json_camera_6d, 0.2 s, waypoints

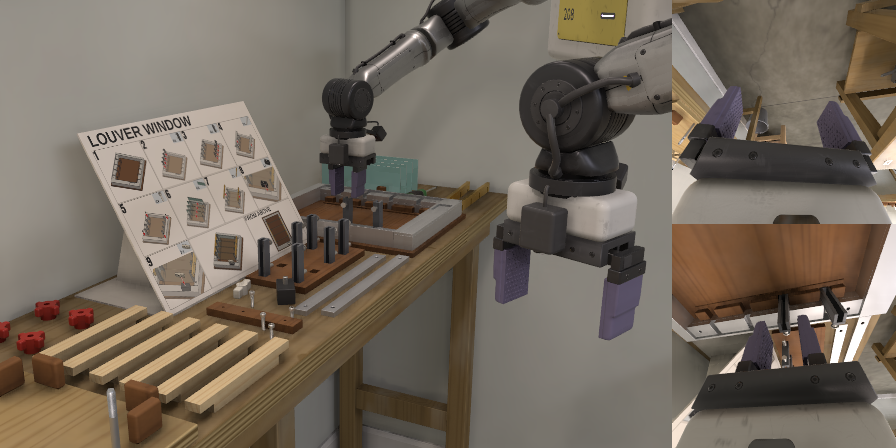R 22 -68 1477, 0 96 28, 88 13 -45, 34. L 197 68 670, 0 96 28, 66 21 -72, 94. Base. Camera 453, 0 -96 -28
{"right": {"position": [0.022, -0.068, 1.477], "rotation": [0.466, -0.250, 0.849, 0.885, 0.129, -0.448], "gripper": 0.034}, "left": {"position": [0.197, 0.068, 0.670], "rotation": [0.753, -0.188, 0.630, 0.658, 0.211, -0.723], "gripper": 0.094}, "base": [0.000, 0.000, 0.000]}

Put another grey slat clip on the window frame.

{"right": {"position": [0.019, -0.092, 1.462], "rotation": [0.544, -0.236, 0.805, 0.839, 0.151, -0.522], "gripper": 0.034}, "left": {"position": [0.197, 0.068, 0.670], "rotation": [0.753, -0.188, 0.630, 0.658, 0.211, -0.723], "gripper": 0.094}, "base": [0.000, 0.000, 0.000]}
